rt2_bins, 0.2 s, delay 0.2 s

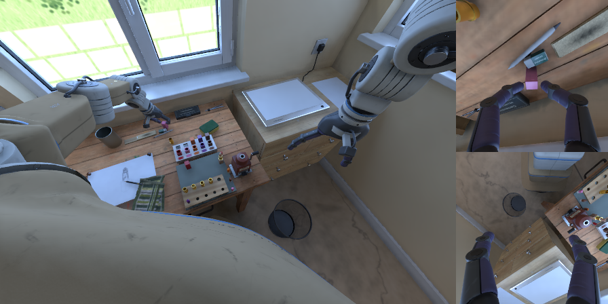R 390 -123 298, 0 0 -100, 0 100 0, 126, tips 0 -74 146, 0 74 147. L 495 580 51, 33 8 -94, -24 97 0, 28, tips 0 23 146, 0 -22 146. Base. Camera 83 29 669, 50 20 -84, 37 -93 0

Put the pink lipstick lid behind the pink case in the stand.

0 128 128 128 128 128 128 0 128 128 128 128 128 128 128 128 127 128 128 128 191 128 128 128 128 128 128 128 128 128
